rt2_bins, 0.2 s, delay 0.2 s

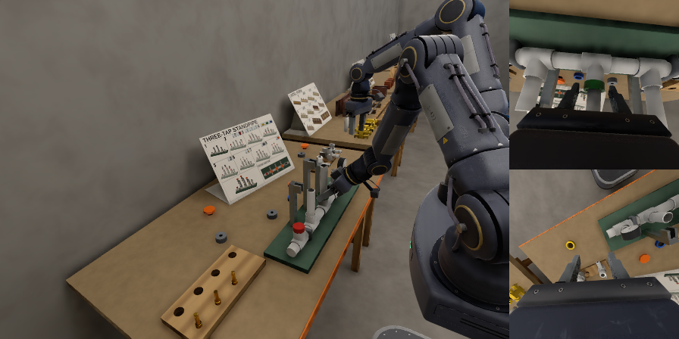R 444 -422 241, 0 0 -100, 36 93 0, 52. L 464 -117 104, 71 0 -71, 0 100 0, 55. Base. Camera 182 667 628, 53 -72 -45, -83 -55 -9

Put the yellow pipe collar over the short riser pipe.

0 128 117 128 128 128 128 108 122 128 134 128 128 128 126 128 128 128
